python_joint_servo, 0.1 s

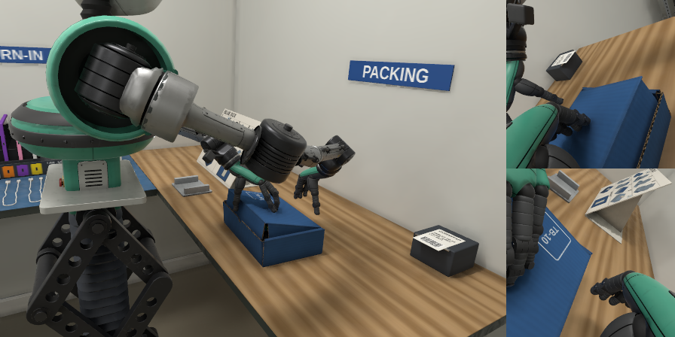R joints 65 16 -73 52 100 -61 -65, 552 -5 105, 0 4 -100, 5 100 4, 96, tips 16 -12 123, 21 105 125, 4 107 125, -13 106 122, -28 105 102. L joints 43 46 -75 121 26 -49 42, 382 9 107, 7 -13 -99, -76 63 -14, 96, tips 11 9 123, 21 -106 124, 4 -107 125, -12 -107 121, -28 -103 103. Torso joints 372. Base. Camera -38 -843 524, 42 86 -30, 90 -42 4
right.servo_j([1.136, 0.284, -1.275, 0.911, 1.747, -1.058, -1.137])
right.gripper.move(0.096)
right.move_thumb(0.016, -0.012, 0.123)
right.move_index(0.021, 0.105, 0.125)
right.move_middle(0.004, 0.107, 0.125)
right.move_ring(-0.013, 0.106, 0.122)
right.move_little(-0.028, 0.105, 0.102)
left.servo_j([0.742, 0.811, -1.303, 2.112, 0.452, -0.860, 0.733])
left.gripper.move(0.096)
left.move_thumb(0.011, 0.009, 0.123)
left.move_index(0.021, -0.106, 0.124)
left.move_middle(0.004, -0.107, 0.125)
left.move_ring(-0.012, -0.107, 0.121)
left.move_little(-0.028, -0.103, 0.103)
torso.move(0.372)
base.move(0.000, 0.000, 0.000)

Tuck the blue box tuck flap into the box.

right.servo_j([1.171, 0.363, -1.250, 1.015, 1.747, -1.115, -1.079])
right.move_index(0.021, 0.106, 0.124)
left.servo_j([0.767, 0.703, -1.312, 2.084, 0.457, -1.108, 0.805])
left.move_thumb(0.013, 0.011, 0.123)
left.move_index(0.021, -0.105, 0.124)
left.move_middle(0.004, -0.106, 0.125)
